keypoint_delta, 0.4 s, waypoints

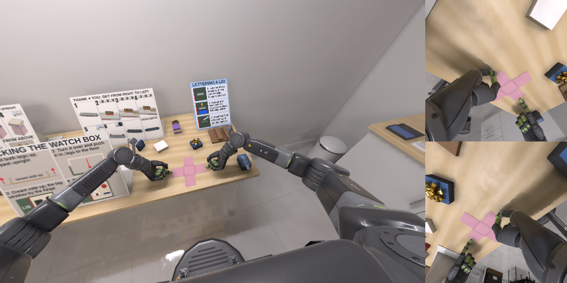R -44 584 400, -95 26 -18, 26 96 5, 0, tips 33 78 95, 29 111 121, 5 41 64, -10 38 59, -22 37 55. L -196 584 372, 94 27 19, 26 -96 5, 0, tips 33 -78 95, 29 -111 121, 5 -41 64, -10 -38 58, -22 -37 55. Base. Camera 654, 0 73 68, 100 0 0

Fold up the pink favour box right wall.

R484468498500497498500497498t499501500i501500500m500500501r500500500l500500500 L517468502500499500500499500t501500500i500497499m500500501r500500500l500500501 B500500500
